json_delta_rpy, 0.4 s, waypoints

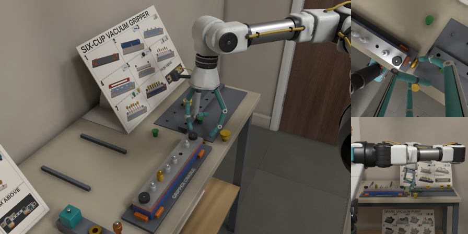R 466 -320 43, 0 20 -98, 0 -98 -20, 73, tips 0 53 154, 32 19 199, -33 19 200. Base. Camera 149 382 659, 39 -71 -59, -88 -47 -2

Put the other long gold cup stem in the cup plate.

{"arm": {"position": {"x": 1.0, "y": 2.4, "z": -23.9}, "rotation": {"roll": -0.4, "pitch": -0.2, "yaw": -0.5}, "thumb": {"thumb_x": 0.0, "thumb_y": -0.3, "thumb_z": 0.4}, "index": {"index_x": 0.2, "index_y": -0.3, "index_z": 0.1}, "middle": {"middle_x": 0.3, "middle_y": -0.2, "middle_z": 0.1}}, "base": {"forward": 0.1, "left": 0.0, "turn_left": 0.0}}
